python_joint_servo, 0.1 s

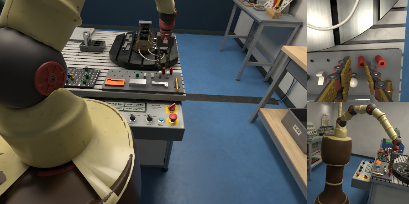R joints 36 46 27 62 1 45 -23, 617 -416 979, 0 0 -100, -23 -97 0, 28. Torso joints 410. Base. Camera -250 -154 1505, 72 -18 -67, -21 -98 4
arm.servo_j([0.620, 0.810, 0.464, 1.074, 0.009, 0.788, -0.395])
arm.gripper.move(0.028)
torso.move(0.410)
base.move(0.000, 0.000, 0.000)

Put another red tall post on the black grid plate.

arm.servo_j([0.629, 0.814, 0.460, 1.068, 0.006, 0.791, -0.401])
